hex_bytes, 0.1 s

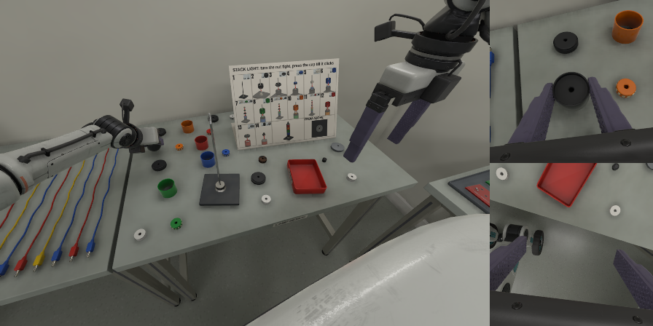R 282 265 311, 0 100 0, 90 0 43, 128. L -343 447 540, -12 71 70, 98 0 18, 49. Base. Head -25 46. Camera 496, 0 72 70, 100 0 0

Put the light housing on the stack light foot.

80080080080080080000088181274D7F4802809A49800800800800800
